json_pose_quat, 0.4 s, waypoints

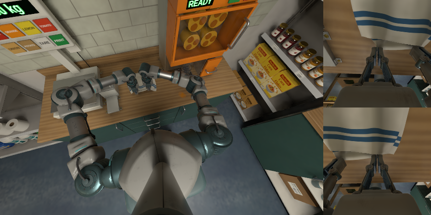R 517 -39 54, 0 0 -100, 1 -100 0, 2. L 509 64 54, 0 0 -100, 1 -100 0, 2. Base. Head -16 69. Camera 52 -15 807, 35 -10 -93, -27 -96 0
{"right": {"position": [0.517, -0.039, 0.054], "rotation": [0.001, 1.000, 0.003, 0.002], "gripper": 0.002}, "left": {"position": [0.509, 0.064, 0.054], "rotation": [0.000, 1.000, 0.007, 0.000], "gripper": 0.002}, "base": [0.000, 0.000, 0.000], "head": [-0.273, 1.200]}

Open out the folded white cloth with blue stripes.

{"right": {"position": [0.459, -0.037, 0.189], "rotation": [-0.003, 0.999, -0.001, 0.042], "gripper": 0.005}, "left": {"position": [0.453, 0.066, 0.189], "rotation": [0.000, 0.999, 0.002, 0.039], "gripper": 0.005}}
